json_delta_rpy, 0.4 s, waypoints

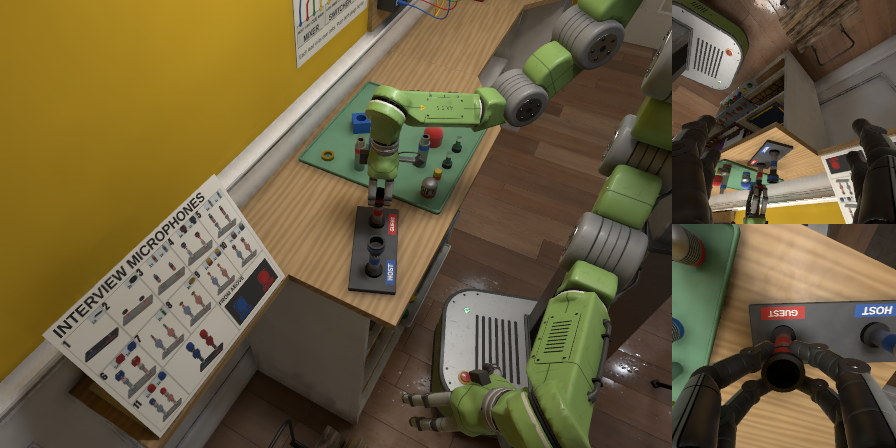R 486 21 116, 0 0 -100, -8 100 0, 12, tips 19 -16 145, 18 12 145, -18 15 145, -18 -14 145. L 304 502 181, 26 -43 -87, 85 52 0, 126, tips 18 74 147, 18 -74 147, -18 -74 147, -18 74 147. Base. Camera 435 830 946, 12 -64 -76, -98 -20 0

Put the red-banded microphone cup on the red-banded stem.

{"right": {"position": {"x": 0.0, "y": 0.8, "z": 2.4}, "rotation": {"roll": 0.1, "pitch": -0.1, "yaw": -0.1}, "grip": 0.00, "thumb": {"thumb_x": -2.0, "thumb_y": 21.6, "thumb_z": -10.8}, "index": {"index_x": 3.0, "index_y": -25.3, "index_z": -12.8}, "middle": {"middle_x": 3.0, "middle_y": -28.9, "middle_z": -14.9}, "ring": {"ring_x": 3.0, "ring_y": 26.8, "ring_z": -13.8}}, "left": {"position": {"x": -0.1, "y": -0.5, "z": -0.5}, "rotation": {"roll": 0.1, "pitch": -0.3, "yaw": -0.7}}, "base": {"forward": 0.2, "left": 0.1, "turn_left": 0.0}}
